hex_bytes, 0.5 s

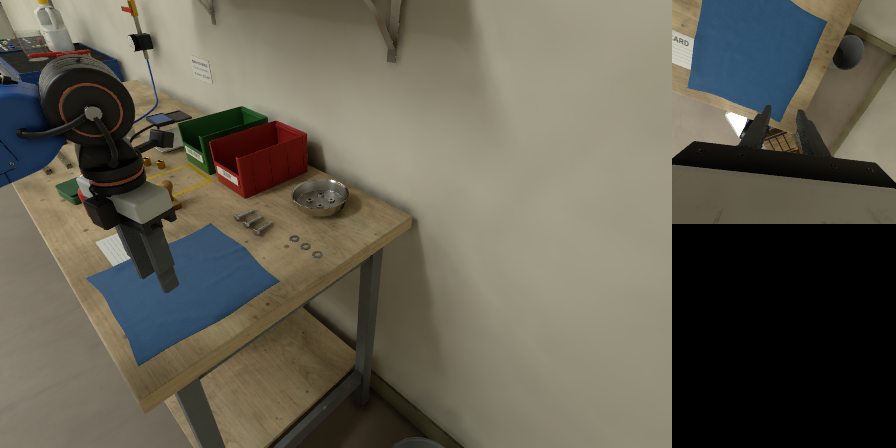R -279 406 421, 0 100 1, 85 0 -53, 47. Camera 544, 0 59 81, 100 0 0

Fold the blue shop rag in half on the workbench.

58F73DB387FA80CB07B9F
